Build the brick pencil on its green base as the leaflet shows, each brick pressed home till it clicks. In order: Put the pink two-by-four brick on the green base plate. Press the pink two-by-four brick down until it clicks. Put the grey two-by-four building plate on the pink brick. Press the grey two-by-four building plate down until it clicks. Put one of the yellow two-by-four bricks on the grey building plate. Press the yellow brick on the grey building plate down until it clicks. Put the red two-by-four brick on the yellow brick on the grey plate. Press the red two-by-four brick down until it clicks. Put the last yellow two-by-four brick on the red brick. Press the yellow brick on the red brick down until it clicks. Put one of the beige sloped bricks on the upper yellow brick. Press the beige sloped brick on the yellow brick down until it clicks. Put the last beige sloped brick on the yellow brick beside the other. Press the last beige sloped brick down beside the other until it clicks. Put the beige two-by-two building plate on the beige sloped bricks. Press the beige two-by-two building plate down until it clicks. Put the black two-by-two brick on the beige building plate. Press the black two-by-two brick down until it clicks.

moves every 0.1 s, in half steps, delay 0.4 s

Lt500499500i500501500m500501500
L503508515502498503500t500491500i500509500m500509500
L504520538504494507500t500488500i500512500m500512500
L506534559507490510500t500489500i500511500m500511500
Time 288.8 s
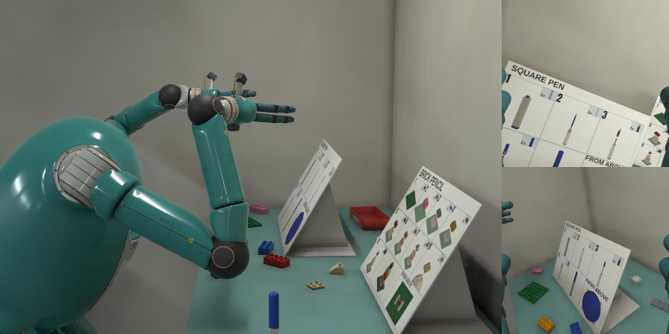C510 R506532644552507585585511448126t500425646i512574647m488574647e486600575 L498534748600506503505464407126t500575645i512426647m488426647e389560792

L508544569508488512500t500492500i500511500m500511500
L509552578509488513500t500494500i500511500m500511500e471508493
L509558581511486517500t500494500i500504500m500504500
L509562578510486518500t500494500i500504500m500504500
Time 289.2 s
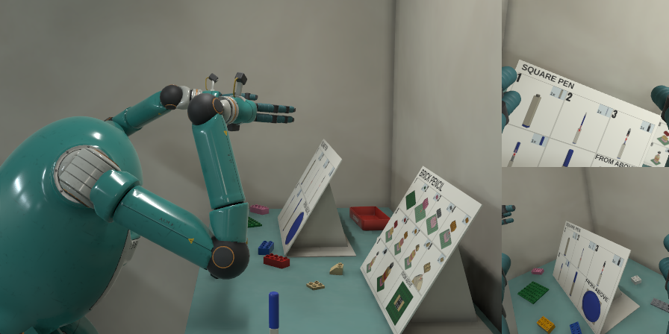C510 R506532644552507585585511448126t500425646i512574647m488574647e486600575 L500539757599512509512469406106t500562646i512439647m488439647e386562791

L509564574511484519500t500501500
L509568574510484522500t500494501i500510500m500510500
L508572569508484523500t500497500i500501500m500501500e504480499
L508576565508484523500t500495500i500502500m500502500
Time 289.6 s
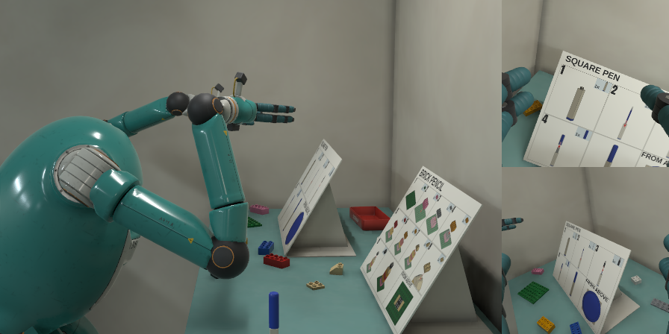C510 R506532644552507585585511448126t500425646i512574647m488574647e486600575 L502553775595523520525478406091t500555646i512447647m488447647e381564790

L508578562508484523500t500500499i500497500m500497500
L507582558507484524500
L507586550505484525500
L507590546504486524500e534472504
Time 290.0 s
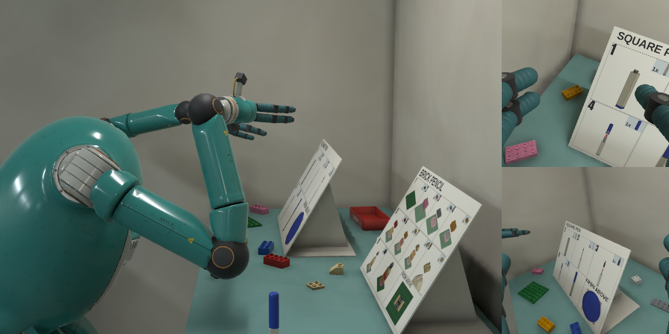C510 R506532644552507585585511448126t500425646i512574647m488574647e486600575 L503567788588535531537488408084t500552646i512451647m488451647e381561790

L506592542504486524500
L503592534501488523500
L503592527500488522500
L502588521500490517500
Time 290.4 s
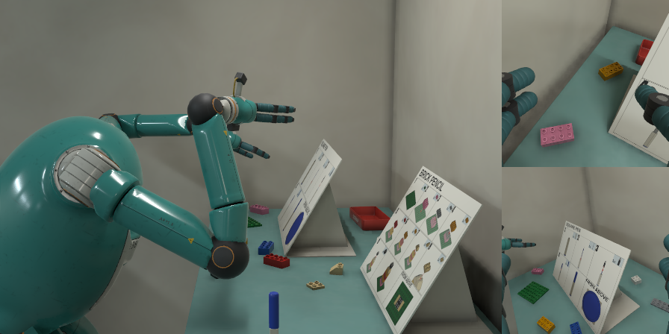C510 R506532644552507585585511448126t500425646i512574647m488574647e486600575 L505589802575550543549501413086t500552646i512449647m488449647e387557791

L502578513498492516500
L500566507499494513500
L499556503499496510500
L500538500499498506500
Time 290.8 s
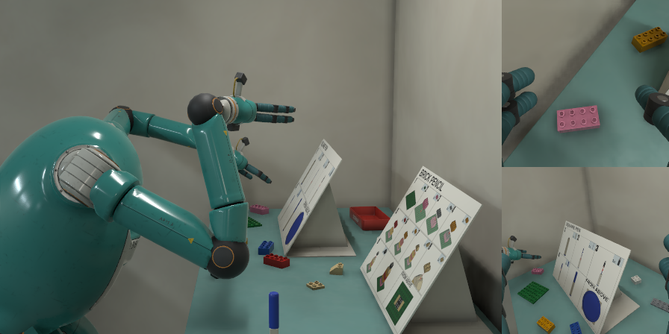C510 R506532644552507585585511448126t500425646i512574647m488574647e486600575 L505607807564559549555509417086t500553646i512449647m488449647e397551792

L500516500
hold
hold
L501502502
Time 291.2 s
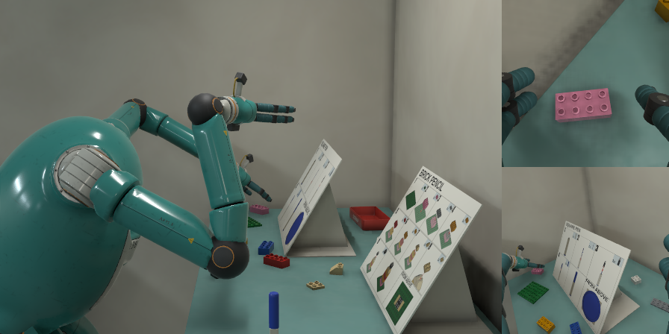C510 R506532644552507585585511448126t500425646i512574647m488574647e486600575 L505619808558564550557512419086t500553646i512449647m488449647e407546790

L501512509
L501524516500498500500
L501532512
L499536503
L500528500
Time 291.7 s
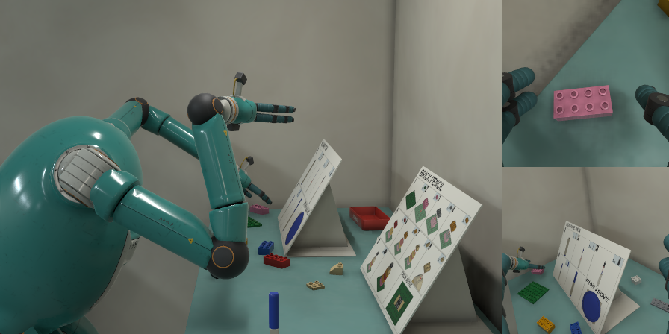C510 R506532644552507585585511448126t500425646i512574647m488574647e486600575 L505620808558564550557512419086t500553646i512449647m488449647e408545790

L500518500
L500510500498500501500
hold
hold
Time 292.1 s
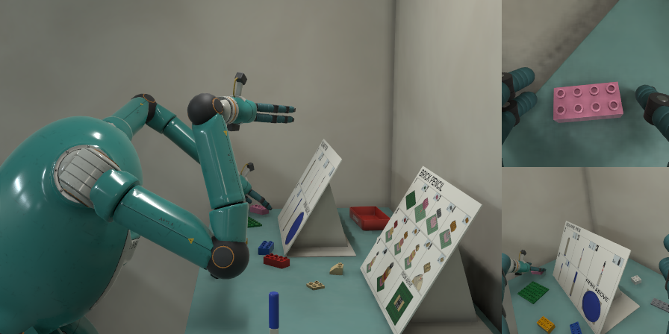C510 R506532644552507585585511448126t500425646i512574647m488574647e486600575 L506627810558564551557512419086t500553646i512449647m488449647e415541788

hold
Lt500481500m500518500
Lm500514501
Lm500518499
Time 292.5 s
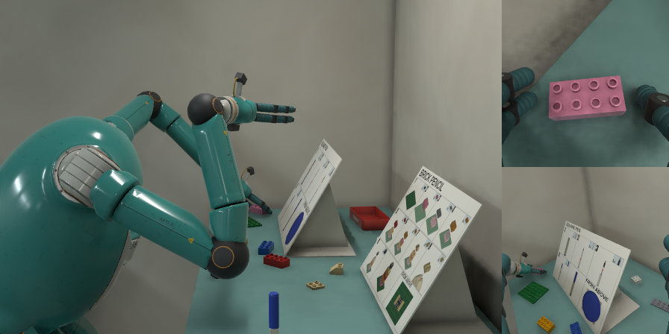C510 R506532644552507585585511448126t500425646i512574647m488574647e486600575 L506628810557565550557512419086t500553646i512449647m488449647e417540787

Lm500517498
Lt500491498m500518497
Lt500486497
Lt500481496
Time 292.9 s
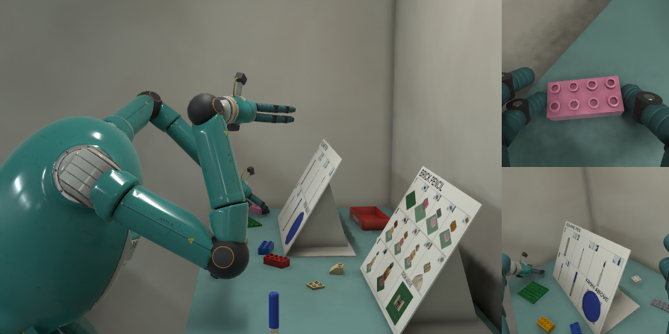C510 R506532644552507585585511448126t500425646i512574647m488574647e486600575 L506628810557565550557512419065t500538646i512449647m488462647e417540787

Lt500479495
Lt500477494
Lt500478494
hold
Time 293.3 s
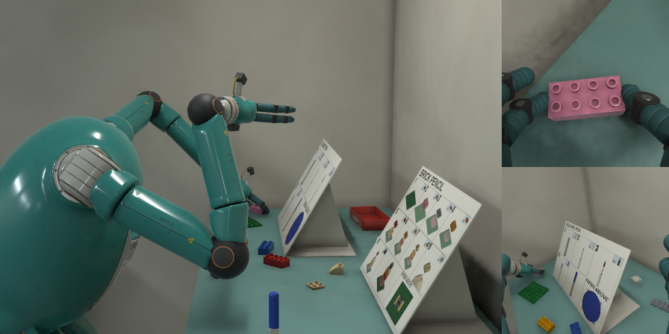C510 R506532644552507585585511448126t500425646i512574647m488574647e486600575 L506628810557565550557512419063t500536645i512449647m488462647e417540787

hold
L497480492501504502500
L494462480501508502500
L488462457500512500500e435536518
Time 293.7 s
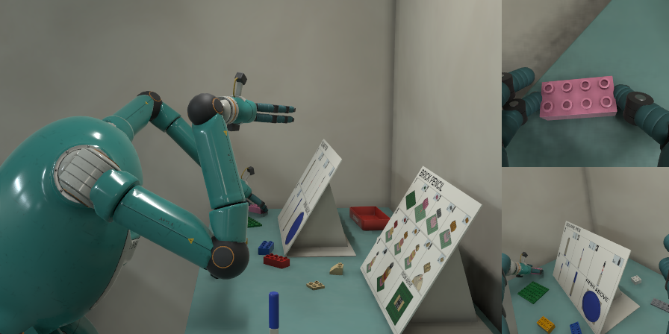C510 R506532644552507585585511448126t500425646i512574647m488574647e486600575 L506628810557565550557512419060t500530644i512449647m488456648e417540787

L481472436501516502500e451526509
L477478419502516503500
L476480410501518502500
L477484412501518502500
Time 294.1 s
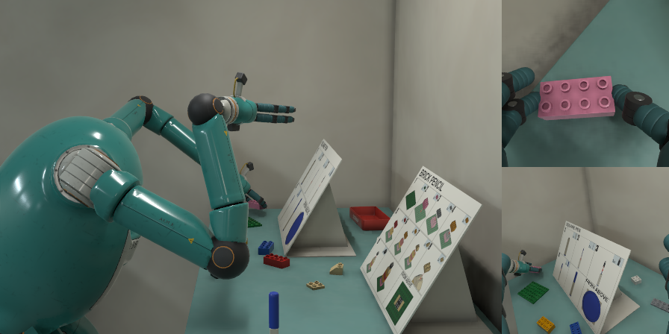C510 R506532644552507585585511448126t500425646i512574647m488574647e486600575 L504622805560565547553513416060t500530644i512449647m488456648e407546790

L477488419499516503500
L479492430499516503500
L481494440499516503500
L489498466501510502500
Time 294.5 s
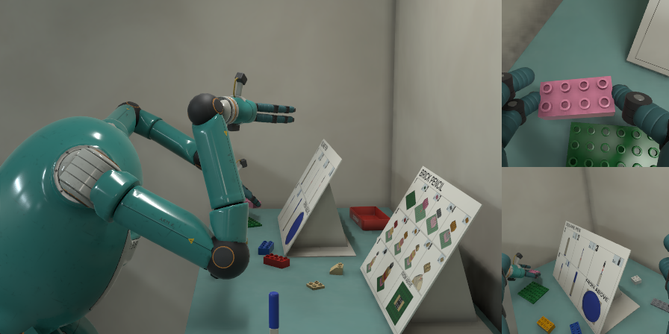C510 R506532644552507585585511448126t500425646i512574647m488574647e486600575 L499618787564565540541515410060t500530644i512449647m488456648e399550791

L498500489500504500500
hold
hold
hold
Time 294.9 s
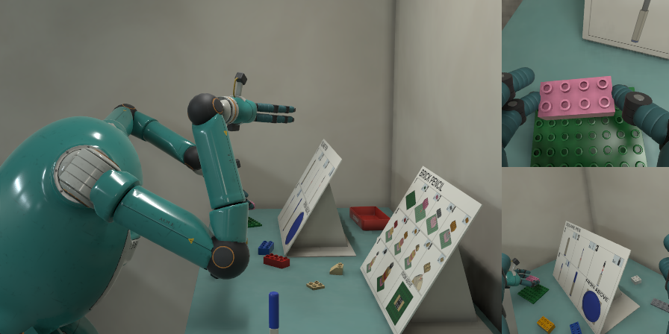C510 R506532644552507585585511448126t500425646i512574647m488574647e486600575 L495617774567566534532516407060t500530644i512449647m488456648e397551792

Le494510502
Le486532505
Le486546505
Le483554504
